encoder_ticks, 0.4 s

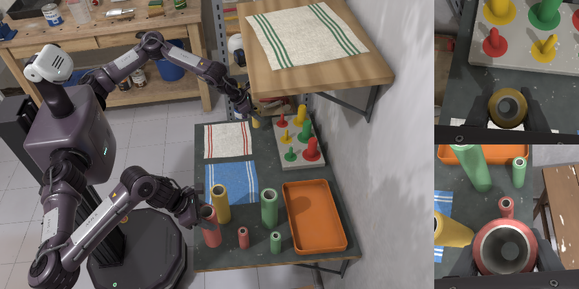R joints 102 83 -80 122 -80 -6 -56, 497 -337 214, 56 5 -83, 9 -100 0, 53. L joints 108 30 -119 75 -51 -4 -43, 717 196 119, 56 0 -83, 0 -100 0, 32. Torso joints 643. Base. Camera 587 -892 1114, -4 69 -72, 99 -6 -12
3212,2992,1142,3439,1138,1976,1412,53,3281,2389,697,2901,1467,1999,1559,32,643,0,0,2048

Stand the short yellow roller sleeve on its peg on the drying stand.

3473,2952,959,3417,1092,2044,1440,48,3316,2385,710,2892,1429,2025,1556,26,642,0,0,2048
